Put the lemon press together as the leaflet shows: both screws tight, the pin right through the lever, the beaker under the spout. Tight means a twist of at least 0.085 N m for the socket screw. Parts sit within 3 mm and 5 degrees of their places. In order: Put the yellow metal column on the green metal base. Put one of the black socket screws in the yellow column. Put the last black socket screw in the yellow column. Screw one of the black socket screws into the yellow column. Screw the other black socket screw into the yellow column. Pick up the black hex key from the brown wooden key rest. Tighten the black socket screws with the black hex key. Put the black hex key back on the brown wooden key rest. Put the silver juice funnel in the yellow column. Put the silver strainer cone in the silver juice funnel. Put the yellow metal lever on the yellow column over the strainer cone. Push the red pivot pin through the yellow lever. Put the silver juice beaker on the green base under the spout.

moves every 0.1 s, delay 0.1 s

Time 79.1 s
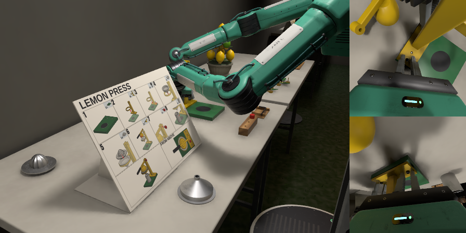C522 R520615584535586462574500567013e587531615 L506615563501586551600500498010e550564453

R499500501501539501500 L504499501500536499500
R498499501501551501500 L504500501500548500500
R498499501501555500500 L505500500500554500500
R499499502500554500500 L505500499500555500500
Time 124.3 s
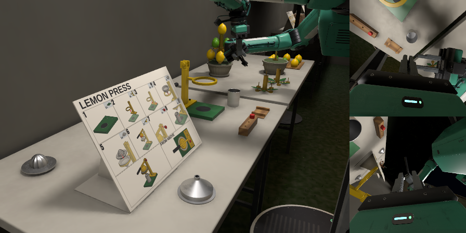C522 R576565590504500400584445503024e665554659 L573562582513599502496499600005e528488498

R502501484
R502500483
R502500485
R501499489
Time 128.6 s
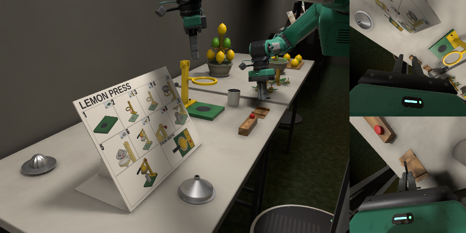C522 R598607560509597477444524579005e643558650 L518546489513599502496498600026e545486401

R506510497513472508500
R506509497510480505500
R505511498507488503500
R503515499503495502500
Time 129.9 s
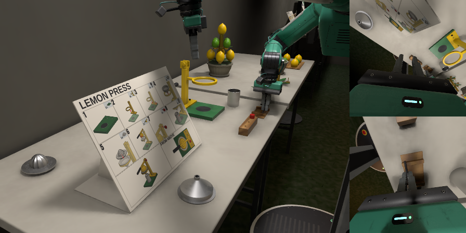C522 R601617558500600501412499548005e633560644 L518546489513599502496499600026e545486402

hold
hold
R501500500
R500501500499499500500
R499503499499498499500
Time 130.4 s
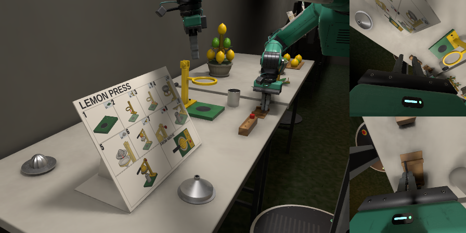C522 R601617558500600501412499548005e634560644 L518546489513599502496499600026e545486402

R499504500
R500504500
R501504500
R501499500
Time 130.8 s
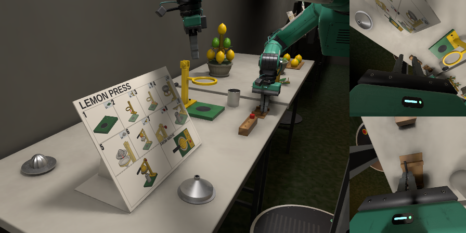C522 R600619558501600501412501547005e633560644 L518546489513599502496499600026e545486402

hold
hold
hold
hold
hold
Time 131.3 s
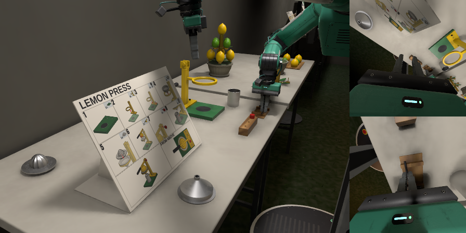C522 R600619558501600501412501547005e633560644 L518546489513599502496499600026e545486402

R502500500500500500515 L501500499
L500506493
L499515486500499500540
L498525474500498501540
R501497500 L496533464499497502540
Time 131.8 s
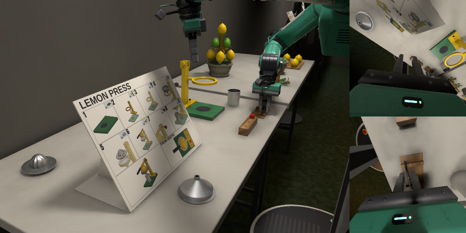C522 R600619558501600501412501547020e633560644 L517551485513599502495499600040e548489397

R501489500500500501500 L496537457499495503540
R500481502 L497539455499494503540
R496480509 L498539454499494503521
R490483519 L499538453499494503500
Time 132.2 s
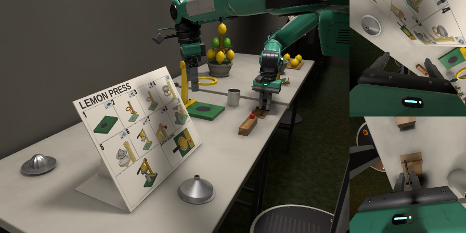C522 R600615558500600501412500547020e632558645 L515566468510599502489500599109e557494388

R481484535 L500537453499493503500
R475483547 L500537453499493503500
R473480553 L502536453499493503500
R475477553 L504535454499492503500
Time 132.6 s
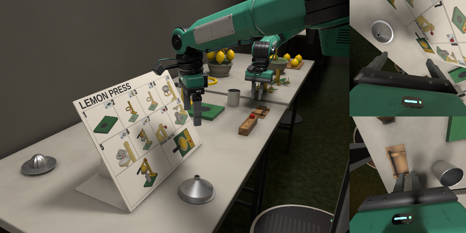C522 R592607572501600501412500547020e635549654 L515583447506600501479500598110e569497380

R477473552 L504532453499491503500
R480468551500500501500 L505530452499490503500
R483464549 L505525458499492503500
R486460548 L504521467500494502500
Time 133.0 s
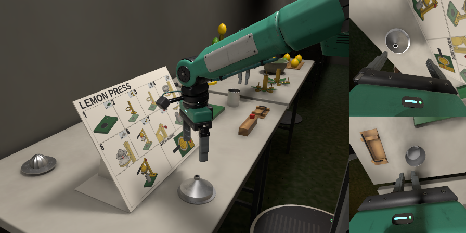C522 R581595595500600500412500547020e642536665 L516598426502600501466500594110e578498374

R490457541 L503516482
R492456535 L503513493
R495465525500500500500 L501507499
R499475515 L501502500
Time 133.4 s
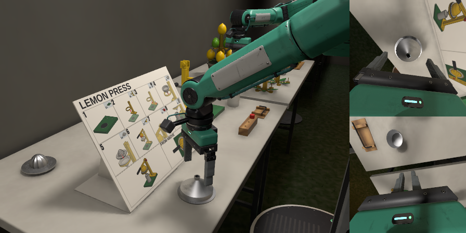C522 R575577613500600500412500547020e648523671 L517606417500600501461499592110e580498373

R502487507
hold
hold
hold
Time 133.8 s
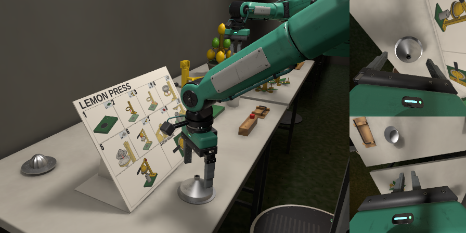C522 R574570617500600500412500547020e649520673 L517607416500600501461500592110e580498373

hold
hold
R502500500
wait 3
L502507502
L502517503499500501500
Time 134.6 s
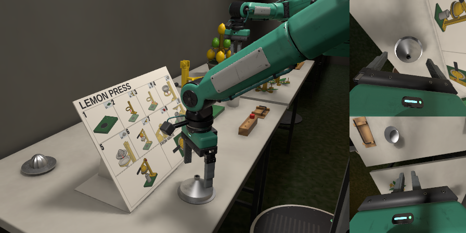C522 R575570617500600500412500547020e649520672 L517607416500600501461500592110e580498373

L501524503
L501526503
L501522502e483505509
L502514500e487502507
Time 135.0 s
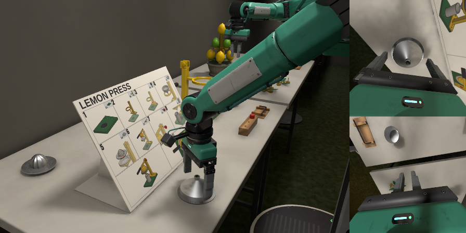C522 R574570617500600500412500547020e649520672 L517617418500600500461500592110e574500377

L501506500
hold
hold
L501498501500500500465
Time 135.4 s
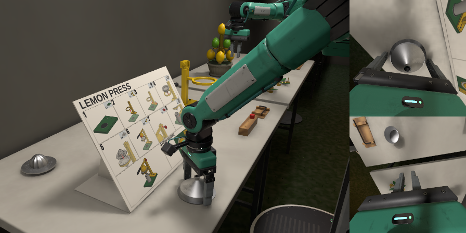C522 R575570617500600500412500547020e649520672 L518622417500600500461500592110e571501378

hold
hold
hold
L502499500
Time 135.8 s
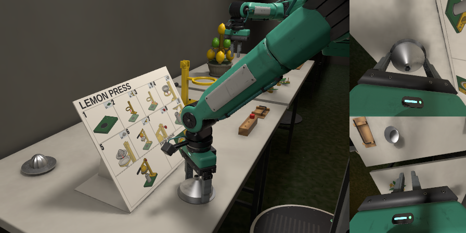C522 R575570617500600500412500547020e649520672 L518622418500600500461500592088e571501378

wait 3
R498499490496503501500 L501489500
R493498478492506501525 L501479501
R488497463487509501500 L502471506504496499500
R484496451482513502500 L505468514509492498500
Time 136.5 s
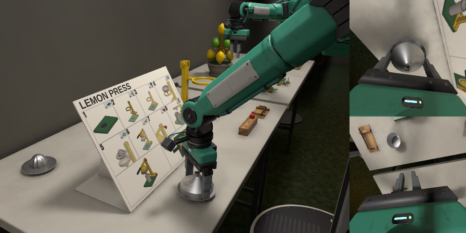C522 R573570612499600494414502551028e647521672 L518617418500600500461500592088e574500377

R481496442480515501500e477517487 L507468524516485496500
R479495437479514500500 L510470533522479493500
R479495435480513498500 L511474538525477490500
R479496434480513498500 L512477542526477487500
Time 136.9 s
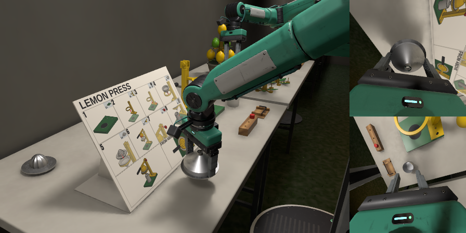C522 R565569588495594467426518564045e637529666 L520604427503597522442484580088e582498372

R479496435481512497500 L512479544526478485500
R479496433480511496500 L512478548526479483500
R479495434480511496500 L512478549525481481500
R479495434479511495500 L513478551526483479500
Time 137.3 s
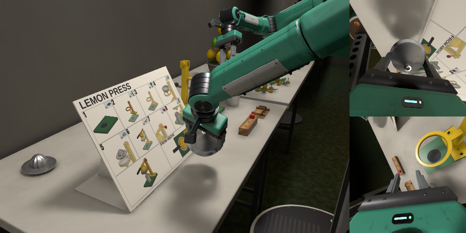C522 R555567558492581443440542568045e625541654 L525595446509580559415475547088e584497372

R480495436478511494500 L513478550525485479500
R481495439478510493500 L514479550525487478500
R484495448480509493500 L516480550525490476500
R488496458484507494500 L515480549525492475500
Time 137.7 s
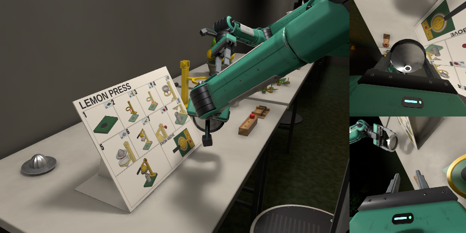C522 R546565529489560421456568558045e616554637 L530586468513548587402492519088e577499375

R492500470490504497500 L516480548526494474500
R496503480 L516481546526497474500e464521527
R499502490 L514481542527499474500e463524531
R501500498499500500500 L511481538526501475500
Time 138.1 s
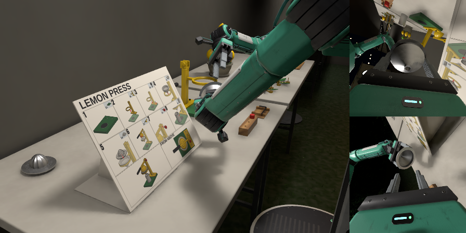C522 R542565515487548413464579549045e614560626 L536577489515505599404525514088e564506383

L509484533524503478500
L508485529522504481500
L507489522517504486500
L505493514511503491500
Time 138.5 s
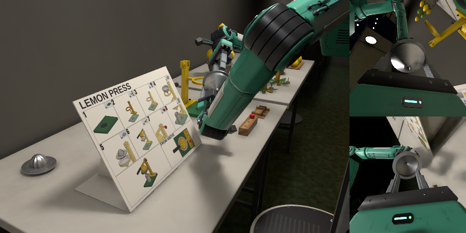C522 R541565514487547413464580549045e614561625 L539570504514463592418548531088e552518397

L503496507506501496500
hold
hold
hold
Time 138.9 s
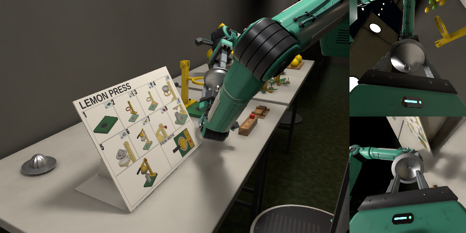C522 R541565514487547413464580549045e614561625 L540569508512452587423550539088e549523402

hold
R499503493
R496507486501499499500
R497508484
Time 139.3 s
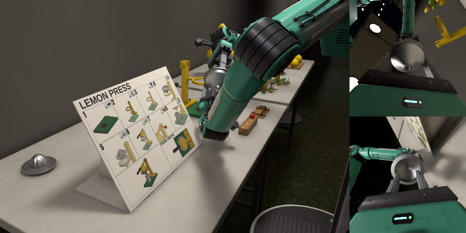C522 R541567512487548413464580549045e613561624 L540569508512453587423550538088e549523402

R499507487500499500531
R501504493
R501501498
hold
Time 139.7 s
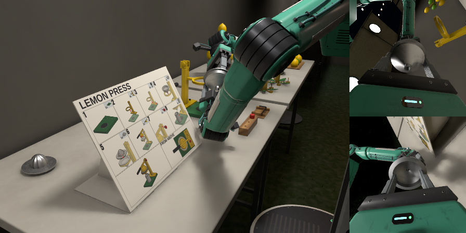C522 R540569507489548413464580548062e611562620 L540569507512453587423551538088e549523402

hold
hold
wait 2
L502498502500501500522
hold
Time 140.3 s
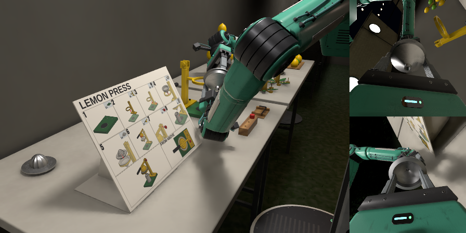C522 R540569507489548413464580548063e611562620 L540569507512453587423551538088e549523402

L502498501
hold
hold
L501502495
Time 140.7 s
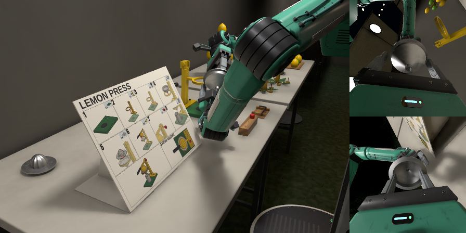C522 R540569507489548413464580549063e610562619 L540569508513453587423551539110e549523402

L499507486e500500500
R500498506504501500500 L498511479e501500499
R499498513510501499500 L498511477
R499497524517500497500 L500506479
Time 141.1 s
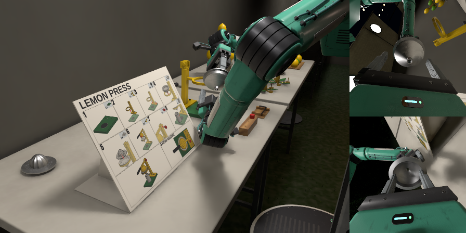C522 R539569509488552416465577553063e610561620 L539572501513453587423551539110e550523401

R497495536523500496500 L501497481
R495493548528500496500 L503482480
R494492559531500496500 L505468478
R493492567533501495500 L506466479
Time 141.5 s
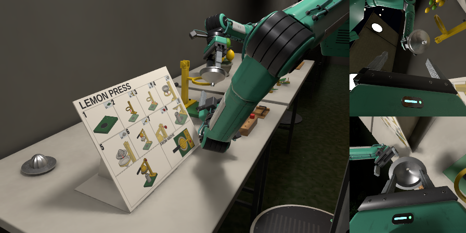C522 R536567530492584446469550581063e599539630 L539566490513453587423551539110e556517392

R495494567533501495500 L506473484
R495496562531501496500 L504484491
R497499553527500496500 L502493498
R498504539520500497500 L501498500e496498503
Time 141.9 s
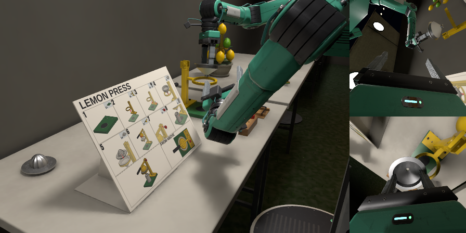C522 R534566556497599488472511595063e594522634 L541559485513453587423551539110e561511386

R499509526513500498500
R501516514507500499500
R503522505 L502499501
R503524500501500500500
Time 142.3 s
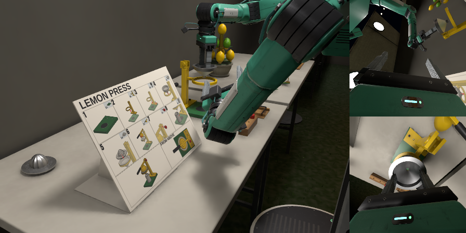C522 R533572563499600500472500596063e594520634 L541559485513453587423551539110e560511387

R502521499
R502514499
hold
hold
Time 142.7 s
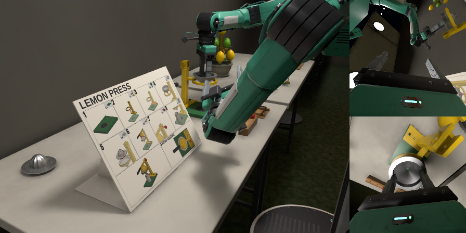C522 R533580563499600501472499596063e594524633 L541559485513453587423551539110e560511387

hold
hold
hold
R501498500
hold
R501498501
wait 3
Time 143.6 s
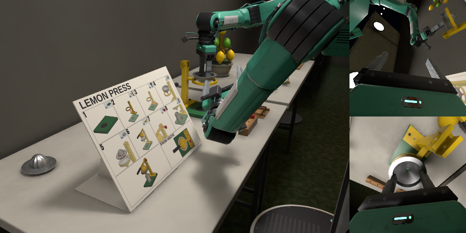C522 R533580563499600501472499596063e594524633 L541559485513453587423551539110e560511387

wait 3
R502499500499500500500
R502501501498500499500
R502503501
R502504501
R502504500
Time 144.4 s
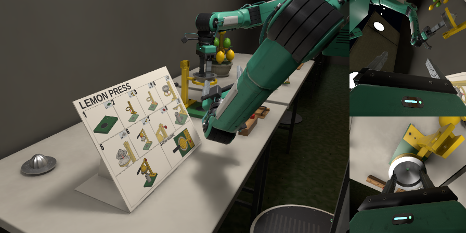C522 R533580563500600499473501596063e595525634 L541559485513453587423551539110e560511387

R501503500
R501503500
R502504500
R502504501
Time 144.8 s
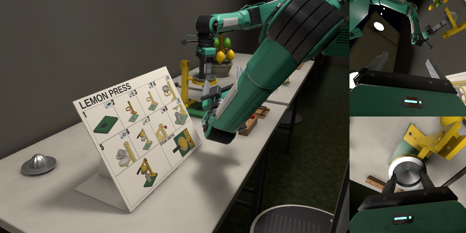C522 R533583563500600499472501596063e595526633 L541559485513453587423551539110e560511387

R501503501
R501504501
R501503500
hold
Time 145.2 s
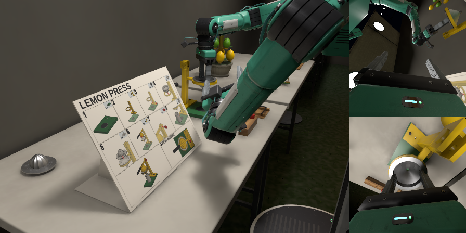C522 R533585563500600499472501596063e595527633 L541559485513453587423551539110e560511387

hold
R502500500500500501490
R502500500500500501490
R502500501499500500485
